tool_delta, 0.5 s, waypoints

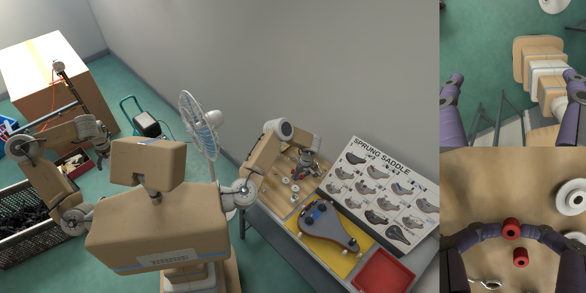R 343 1189 741, 0 100 0, -90 0 -43, 17, tips 0 -19 130, 0 15 130. L -528 939 682, 0 100 0, 99 0 13, 126, tips 0 75 146, 0 -74 147. Base. Camera 1203, -5 77 63, 100 7 0

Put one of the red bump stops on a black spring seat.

R500501491500500499485t500505499i500493497 L500500500500500500500 B500500500
